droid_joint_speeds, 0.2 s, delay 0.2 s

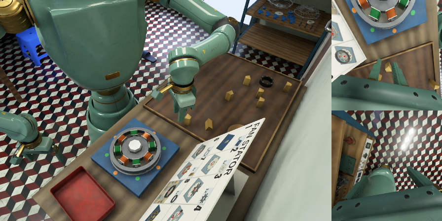R joints 68 72 -122 119 -155 55 -94, 252 -351 691, 1 0 -100, -49 -87 0, 108. L joints 77 31 -73 105 116 -124 13, 465 123 921, 0 0 -100, -99 17 0, 30. Torso joints 307. Base. Camera 863 -155 1491, -57 33 -75, 48 88 1

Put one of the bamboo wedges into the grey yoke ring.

[0.00, 0.00, 0.00, -0.01, 0.01, -0.01, 0.00, 0.02, 0.06, 0.16, -0.09, 0.09, -0.02, 0.15, 0.60, 0.69, 0.001, 0.000, 0.000, 0.00]
